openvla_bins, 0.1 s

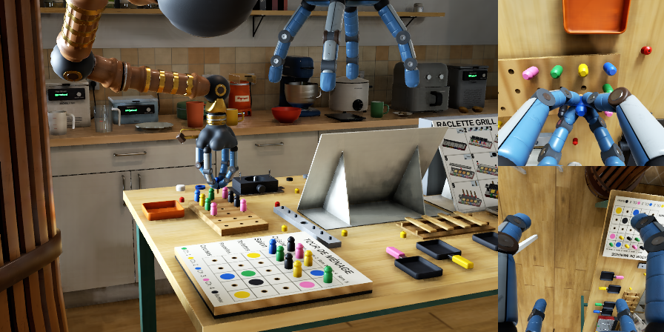R 148 -146 958, -1 97 22, 32 -21 92, 195, tips 0 -110 179, 109 0 179, 0 109 179, -109 0 179. L -97 49 1815, 0 97 23, -91 -10 41, 12, tips 0 16 177, 15 0 177, 0 -16 177, -16 0 177. Camera 551, 0 -97 -23

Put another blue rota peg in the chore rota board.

128 128 128 128 128 128 255 128 128 128 128 128 128 128 128 128 128 128 128 132 128 110 128 128 128 0 128 128 128 128 128 128 128 128 128 128 128 128
